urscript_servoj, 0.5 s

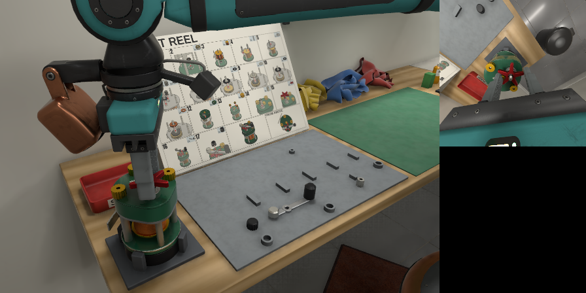R joints -25 20 73 0 87 5, 782 340 153, 0 0 -100, -35 94 0, 46. Camera 579 667 409, 26 -83 -49, -96 -29 -2
servoj([-0.4409, 0.3478, 1.2727, -0.0003, 1.5214, 0.0787])
rq_move(149)

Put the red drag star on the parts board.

servoj([-0.4369, 0.3381, 1.2844, 0.0015, 1.5120, -1.1914])
rq_move(163)
